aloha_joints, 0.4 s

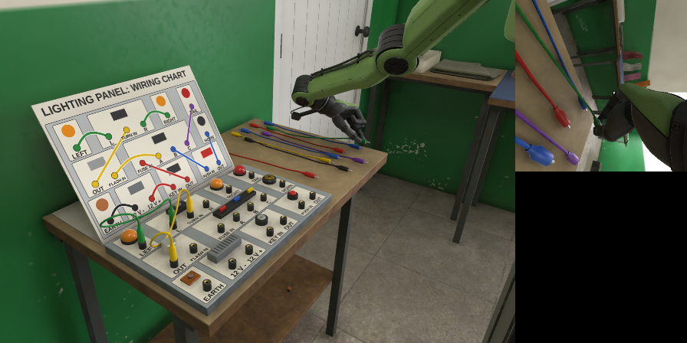R joints 19 37 35 -108 79, 212 -543 870, -61 39 -69, -57 -82 3, 1, tips 15 36 125, 16 58 127, 7 45 63, -10 43 56. Torso joints 858. Camera 429 564 1332, 7 -88 -47, -100 -8 1
[0.331, 0.653, 0.612, -1.878, 1.371, 0.01, 0.015, 0.036, 0.125, 0.016, 0.058, 0.127, 0.007, 0.045, 0.063, -0.010, 0.043, 0.056, 0.858]

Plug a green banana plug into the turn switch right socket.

[0.332, 0.651, 0.606, -1.872, 1.372, 0.00, 0.017, 0.048, 0.120, 0.018, 0.045, 0.122, 0.007, 0.045, 0.063, -0.010, 0.042, 0.057, 0.904]
